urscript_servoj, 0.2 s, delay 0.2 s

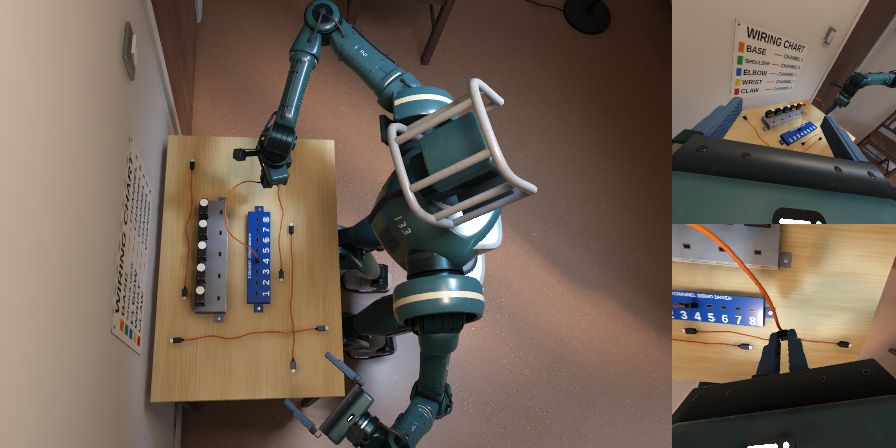R joints 95 51 -106 125 79 -74 -122, 388 -173 117, 14 4 -99, 29 -96 0, 12. L joints -11 25 63 131 -67 88 -31, 309 349 305, 71 -70 -12, -69 -72 10, 110. Torso joints 336. Base. Camera 423 465 1505, -14 -35 -93, -99 5 13
servoj([1.6565, 0.8944, -1.8442, 2.1824, 1.3712, -1.2939, -2.1222]) # right
rq_move(228) # right
servoj([-0.1988, 0.4387, 1.1017, 2.2827, -1.1694, 1.5386, -0.5337]) # left
rq_move(0) # left
set_torso([0.336])
set_base([0.000, 0.000, 0.0000])

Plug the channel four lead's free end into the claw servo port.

servoj([1.5383, 0.7859, -1.8537, 2.1847, 0.7639, -1.2332, -1.6488]) # right
rq_move(255) # right
servoj([-0.1987, 0.4396, 1.1018, 2.2828, -1.1694, 1.5383, -0.5327]) # left
